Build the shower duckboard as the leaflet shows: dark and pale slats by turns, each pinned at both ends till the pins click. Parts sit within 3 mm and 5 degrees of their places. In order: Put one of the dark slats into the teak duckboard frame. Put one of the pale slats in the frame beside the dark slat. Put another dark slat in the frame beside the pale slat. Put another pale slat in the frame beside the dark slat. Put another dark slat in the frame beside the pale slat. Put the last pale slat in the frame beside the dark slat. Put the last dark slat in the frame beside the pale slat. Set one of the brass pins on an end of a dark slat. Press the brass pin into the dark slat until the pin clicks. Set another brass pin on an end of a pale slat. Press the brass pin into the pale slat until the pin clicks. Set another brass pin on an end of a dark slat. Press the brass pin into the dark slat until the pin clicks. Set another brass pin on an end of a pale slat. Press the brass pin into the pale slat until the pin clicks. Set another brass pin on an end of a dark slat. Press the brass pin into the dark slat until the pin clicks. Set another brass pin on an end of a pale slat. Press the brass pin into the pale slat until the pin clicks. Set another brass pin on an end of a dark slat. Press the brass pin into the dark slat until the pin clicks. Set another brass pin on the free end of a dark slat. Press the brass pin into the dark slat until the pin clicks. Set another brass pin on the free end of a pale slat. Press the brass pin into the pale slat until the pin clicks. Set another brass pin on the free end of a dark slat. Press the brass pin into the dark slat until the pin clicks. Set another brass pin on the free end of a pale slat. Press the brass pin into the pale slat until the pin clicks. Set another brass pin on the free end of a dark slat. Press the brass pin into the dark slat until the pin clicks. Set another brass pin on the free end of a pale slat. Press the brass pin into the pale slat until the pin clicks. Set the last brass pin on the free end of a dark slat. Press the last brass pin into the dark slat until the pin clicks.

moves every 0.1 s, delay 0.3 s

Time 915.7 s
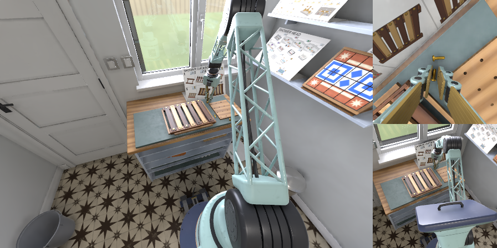C548 R553677485500600500586500448015e551518394

hold
R500500500500500500500
hold
hold
hold
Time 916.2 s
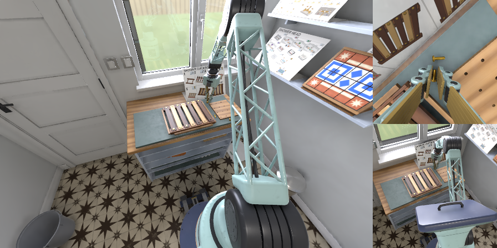C548 R553678485500600500585500448013e551518394

hold
hold
R500499500
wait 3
R500496500
R500491500
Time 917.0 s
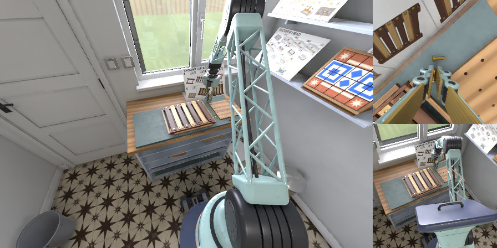C548 R553678485500600500585500448006e551518394

R502486497500497500500
R506485492500494500500
R514489482500486500500
R520496474499479500500
R520503475499481500500
R515504481499487500500
